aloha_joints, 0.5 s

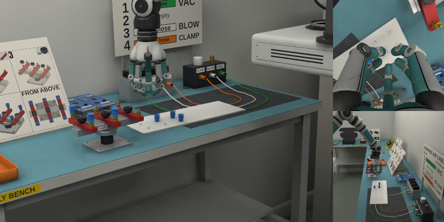R joints -29 38 105 1 36 32, 518 256 999, 0 1 -100, 100 -7 0, 28, tips 0 -22 147, 21 -7 147, 13 18 146, -13 18 147, -21 -7 147. Torso joints 833. Camera -722 1301 1399, 71 -64 -28, -67 -74 -3
[-0.502, 0.669, 1.832, 0.022, 0.636, 0.554, 0.18, 0.000, -0.022, 0.147, 0.021, -0.007, 0.147, 0.013, 0.018, 0.146, -0.013, 0.018, 0.147, -0.021, -0.007, 0.147, 0.833]

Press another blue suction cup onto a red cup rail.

[-0.418, 0.746, 1.822, 0.003, 0.570, 0.470, 0.18, 0.000, -0.023, 0.146, 0.021, -0.007, 0.146, 0.013, 0.017, 0.146, -0.013, 0.018, 0.146, -0.021, -0.007, 0.147, 0.833]
